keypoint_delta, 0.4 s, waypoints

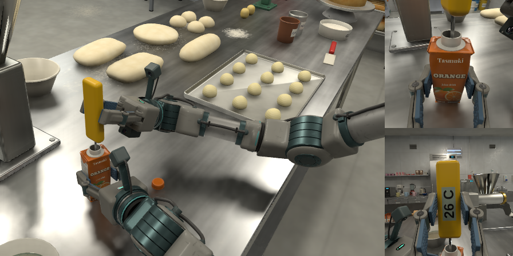R -126 366 557, -53 -44 -72, -81 0 59, 35. L -132 504 547, -60 21 77, 79 0 61, 46. Camera 558, 6 57 82, 99 -11 0

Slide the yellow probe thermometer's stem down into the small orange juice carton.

R501509500490501507508501494 L500500500494499495507499505
